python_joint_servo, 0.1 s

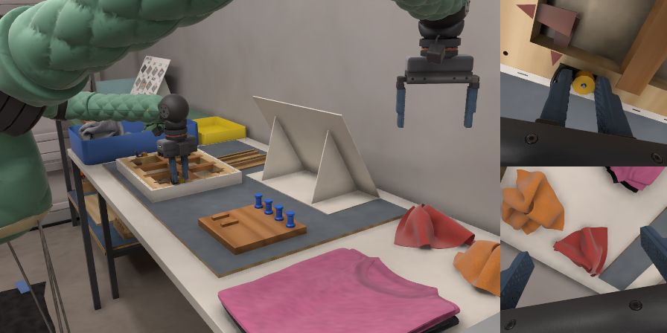R joints -34 116 26 95 110 -77 -22, 734 -624 322, 1 0 -100, -63 78 0, 110. L joints 63 45 -78 122 -111 93 162, 614 122 65, 0 0 -100, 100 -5 0, 25. Torso joints 687. Base. Camera -107 -1094 530, 60 74 -30, 76 -64 -4
right.servo_j([-0.586, 2.029, 0.452, 1.665, 1.928, -1.352, -0.388])
right.gripper.move(0.110)
left.servo_j([1.096, 0.789, -1.356, 2.136, -1.929, 1.624, 2.821])
left.gripper.move(0.025)
torso.move(0.687)
base.move(0.000, 0.000, 0.000)

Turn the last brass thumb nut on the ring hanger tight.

left.servo_j([1.101, 0.786, -1.359, 2.136, -1.925, 1.626, 2.789])
left.gripper.move(0.012)
